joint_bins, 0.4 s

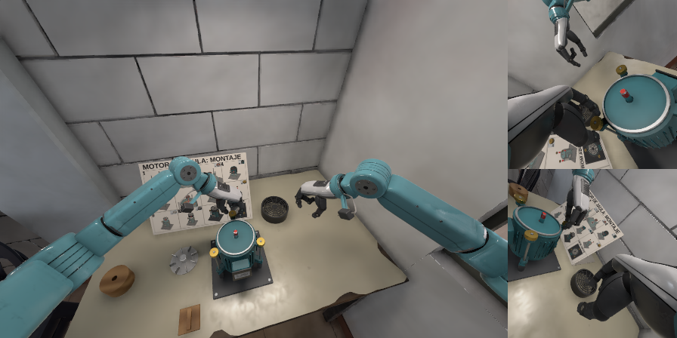R joints 46 50 -44 115 60 -68 8, 469 -188 987, 0 1 -100, 75 66 0, 23, tips 15 20 124, 15 73 126, 6 43 74. L joints 54 25 -51 90 72 -74 -32, 486 58 956, 0 0 -100, -19 98 0, 11, tips 3 -30 124, 26 -67 126, 7 -45 70. Torso joints 365. Base. Camera 135 -3 1432, 77 -3 -63, -4 -100 0

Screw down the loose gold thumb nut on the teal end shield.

128 128 128 128 128 128 128 61 128 128 128 128 128 128 128 128 128 128 128 128 128 128 128 128 12 134 121 127 124 135 127 128 128 128 128 128 128 128
